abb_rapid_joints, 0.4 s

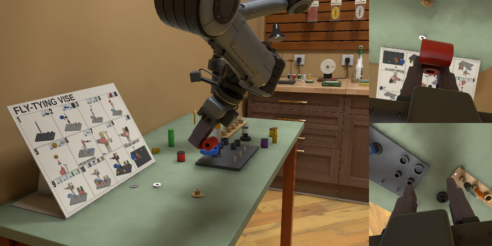R joints 0 64 -24 115 -71 -32 76, 330 -357 208, 11 8 -99, 59 -81 0, 48. L joints 37 42 -120 120 53 -65 -130, 282 119 169, 56 -12 -82, 22 98 0, 25. Torso joints 704. Base. Camera 58 954 424, 29 -93 -24, -96 -29 -3
T_ROB_R: MoveAbsJ [0.0,63.9,-23.6,114.7,-71.1,-31.8,76.1], vmax, fine, tool0;
T_ROB_R: g_MoveTo 47.6;
T_ROB_L: MoveAbsJ [36.9,42.2,-120.4,120.3,53.5,-64.8,-130.2], vmax, fine, tool0;
T_ROB_L: g_MoveTo 24.7;
Set_torso [704.3];
Set_base [0.0,0.0,0.0];

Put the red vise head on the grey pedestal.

T_ROB_L: MoveAbsJ [42.6,25.1,-125.1,117.0,69.1,-78.8,-137.4], vmax, fine, tool0;
T_ROB_L: g_MoveTo 0.6;
Set_base [0.0,0.1,0.0];
